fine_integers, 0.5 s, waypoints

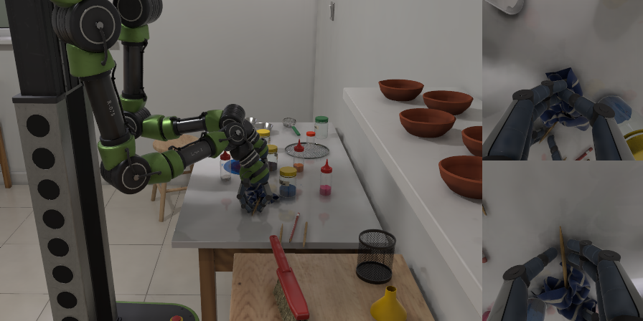R 443 45 17, 0 1 -100, -99 17 0, 14, tips 0 -16 146, 12 15 147, -12 15 147. L 436 190 36, 0 0 -100, 97 25 0, 0, tips 0 2 141, 12 -3 143, -12 -7 145. Base. Camera 507 -1347 728, -7 93 -37, 100 7 -1
44273,4456,1723,-20168,23985,61,1371,0,-1612,14560,1152,1479,14676,-1151,1457,14683,43600,18965,3615,19244,24832,1,0,0,210,14101,1151,-257,14315,-1152,-691,14515,0,0,0

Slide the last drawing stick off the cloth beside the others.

44291,4457,1732,-20168,23983,64,406,0,-1391,14562,1151,1175,14685,-1152,1111,14672,43611,18969,3603,19246,24833,-1,0,0,-997,13462,1151,663,13874,-1151,774,13804,4,-14,1
